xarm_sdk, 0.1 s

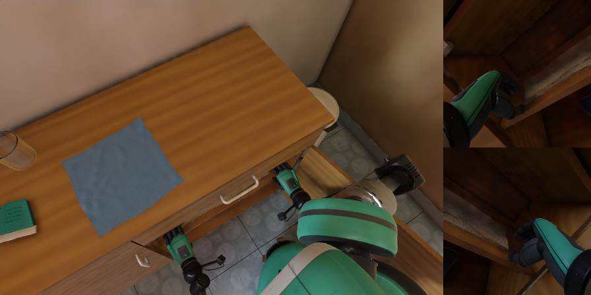R 268 -486 416, 43 -48 -77, 50 -58 64, 33, tips 15 23 124, 21 71 125, 4 71 125, -13 71 122, -28 73 110. L 581 -171 412, 45 -46 -77, -53 55 -64, 33, tips 14 -23 124, 21 -71 126, 4 -71 126, -13 -72 122, -27 -74 109. Camera 372 -41 1518, 11 -42 -90, -97 -24 -1
right.set_servo_cartesian([268.1, -486.4, 416.3, 140.2, -0.5, 41.1])
right.set_gripper_position(291)
right.move_thumb(15.2, 23.0, 124.3)
right.move_index(21.2, 70.7, 125.2)
right.move_middle(3.8, 71.1, 125.4)
right.move_ring(-12.5, 71.4, 121.6)
right.move_little(-27.7, 73.1, 109.5)
left.set_servo_cartesian([580.8, -170.8, 412.2, -140.1, 0.3, -135.7])
left.set_gripper_position(292)
left.move_thumb(14.5, -23.1, 124.4)
left.move_index(21.4, -70.9, 125.8)
left.move_middle(3.7, -71.2, 125.6)
left.move_ring(-12.5, -71.8, 121.8)
left.move_little(-27.4, -73.5, 109.3)

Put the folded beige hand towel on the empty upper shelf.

right.set_servo_cartesian([249.7, -464.9, 432.0, 140.8, -0.7, 42.4])
right.set_gripper_position(308)
right.move_thumb(15.2, 22.4, 124.3)
right.move_index(21.2, 71.7, 125.2)
right.move_middle(3.8, 71.3, 125.4)
right.move_ring(-12.5, 72.3, 121.6)
right.move_little(-27.7, 74.1, 109.5)
left.set_servo_cartesian([559.5, -153.2, 427.0, -140.9, -0.1, -136.5])
left.set_gripper_position(308)
left.move_thumb(15.0, -22.2, 124.4)
left.move_index(21.4, -72.1, 125.7)
left.move_middle(3.7, -71.9, 125.6)
left.move_ring(-12.5, -72.4, 121.8)
left.move_little(-27.5, -74.2, 109.3)
